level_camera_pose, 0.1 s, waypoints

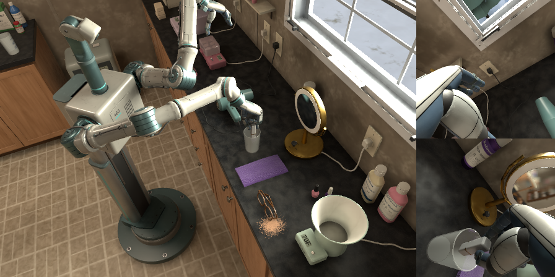R 80 993 921, -2 94 -34, 99 7 14, 1, tips 15 35 122, 15 68 123, 6 35 84, -8 30 76, -18 32 68. L -30 729 1277, 0 100 0, -87 0 -50, 93, tips 15 10 122, 21 -103 119, 4 -105 123, -13 -106 119, -28 -102 98. Camera 1135, -8 75 66, 99 11 0
R520748480498594466599507514001t500500500i500500500m500500500r500500500l500500500 L492682569500600500413500450093t500500500i500500500m500500500r500500500l500500500

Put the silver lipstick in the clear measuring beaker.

R520753480498594466599507514000t500501500i500499500m500501501r500501500
